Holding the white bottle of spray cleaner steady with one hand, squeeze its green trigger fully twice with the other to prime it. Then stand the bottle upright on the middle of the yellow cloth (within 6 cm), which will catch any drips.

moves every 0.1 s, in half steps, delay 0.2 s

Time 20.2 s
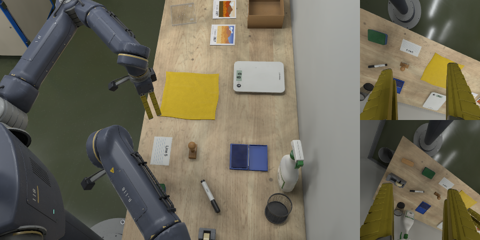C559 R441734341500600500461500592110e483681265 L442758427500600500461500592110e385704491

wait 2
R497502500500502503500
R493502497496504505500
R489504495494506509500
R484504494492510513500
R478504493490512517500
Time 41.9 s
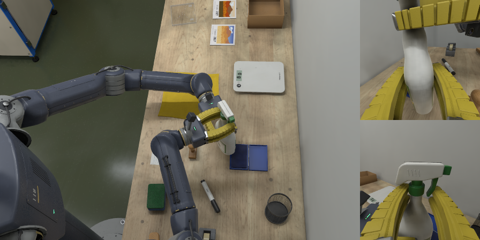C559 R512769412592500538538501408054e473777304 L509799412539514409408501461054e401775465

hold
hold
hold
R483500493500500500511
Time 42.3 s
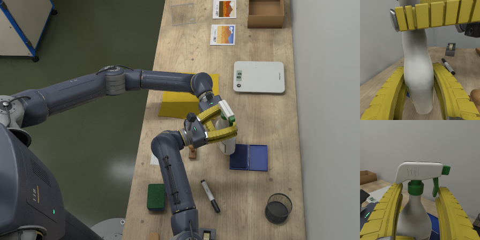C559 R512769411592500539539500408078e473777304 L509799412539514409408500461054e402775465

R456500482e495512489
R437500473e492518489
R437500473e489522488
R455502480e490518492 L492496513500498500500
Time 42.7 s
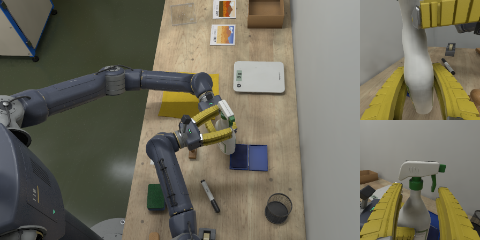C559 R506769409592500539539500408084e473778303 L509799412539514409408500461054e402775465

R479500490 L480496534500494500500
L466496563500490500500
L454498581500490500500
L448498593497490500500
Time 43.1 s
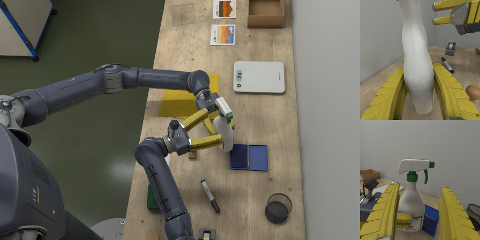C559 R499769405592500539539500408090e471781301 L507798417541514410409500458054e399775467

L449496594497490500500
L449498594500490500500e439484542
L449496594500490500500
L448498597500490500500
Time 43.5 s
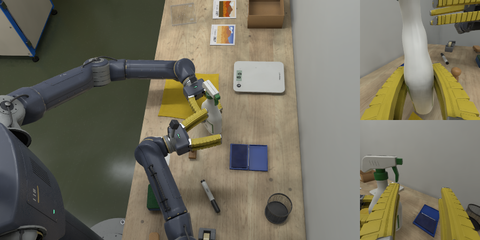C559 R499769405592500539539500408090e471781301 L496798436548514414413500451054e385775476

L448498597500490500500
L449498594500490500500
L448500593500490500500
L451504588500492500500
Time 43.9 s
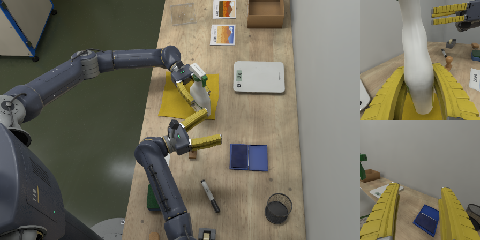C559 R499769405592500539539500408090e471781301 L485798457555514418417500445054e372772484

L459506577500490500500
L468512556500492500500
L480518534
L493516515
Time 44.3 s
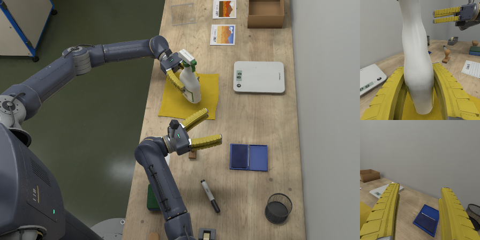C559 R499769406592500539539500408090e471781301 L475800475561514422421500439054e363770488

L498508504
hold
hold
hold
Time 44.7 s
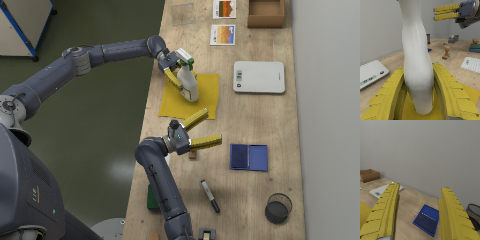C559 R499769405592500539539500408090e471781301 L473803478561514422421500438054e363770488

L502506499
L502514499
L499514498
L498506501500500500533
L500502500
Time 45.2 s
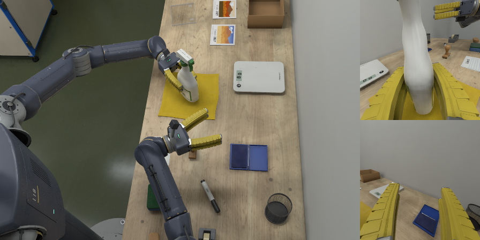C559 R499769406592500539539500408090e471781301 L474805478561514422421500438054e363771487

hold
hold
hold
L498504501
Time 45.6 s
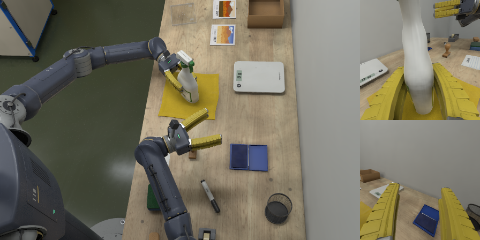C559 R499769406592500539539500408090e471781301 L474806478561514422421500438056e364772487

hold
hold
L497502502500500500519
L482498520
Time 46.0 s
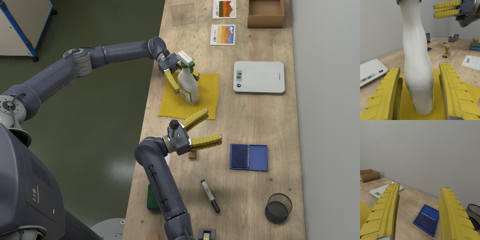C559 R499769405592500539539500408090e471781301 L473806478561514422421501438086e364771487

L466496543
L449490563
L443484572
L444478571
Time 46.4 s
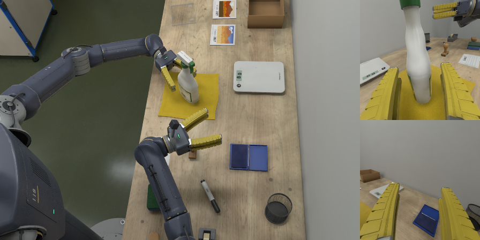C559 R499769405592500539539500408090e471781301 L469805484561514422421501438096e362770488

L454476559
L468480542
L479488527
L492496510
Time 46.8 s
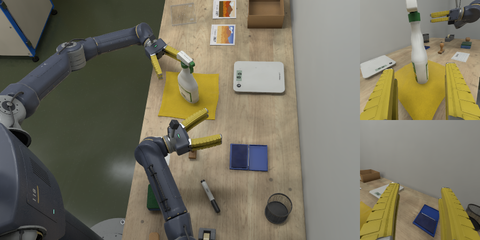C559 R499769405592500539539500408090e471781301 L458801498561514422422501438105e358766491

hold
hold
hold
hold
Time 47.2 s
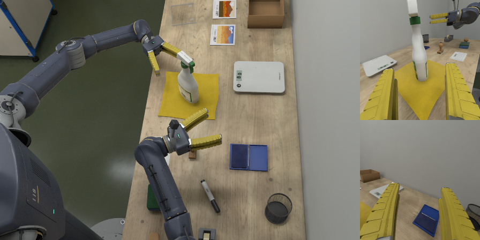C559 R499769405592500539539500408090e471781301 L456800500561514422421501438105e358764492

hold
hold
hold
hold
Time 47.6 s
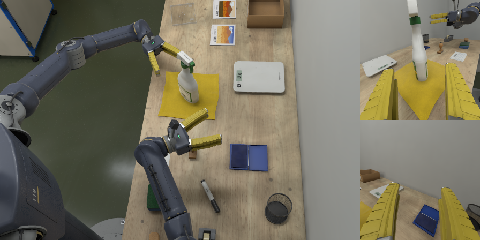C559 R499769405592500539539500408090e471781301 L456800500561514422421501438105e358764492

hold
hold
hold
hold
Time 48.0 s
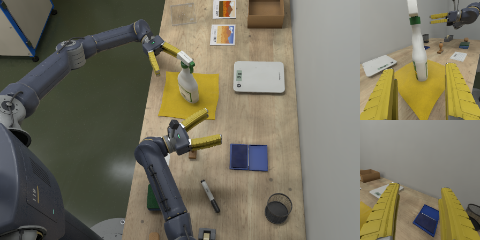C559 R499769405592500539539500408090e471781301 L456800500561514422421501438105e358764492

done
